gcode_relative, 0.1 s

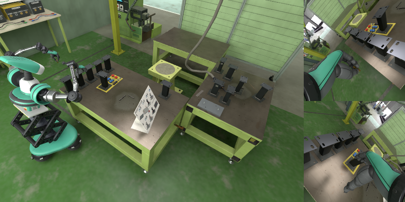R 502 -209 332, 0 0 -100, 94 34 0, 96, tips 15 -12 123, 21 106 124, 4 106 125, -13 107 122, -28 104 102. L 499 212 332, 0 0 -100, -94 34 0, 0, tips 15 -41 124, 24 -54 126, 6 -54 125, -10 -42 57, -22 -42 51. Base. Camera -261 -1573 1414, 59 36 -72, 56 -83 6

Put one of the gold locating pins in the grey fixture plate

M100 (base) 0.0 -25.3 0.0
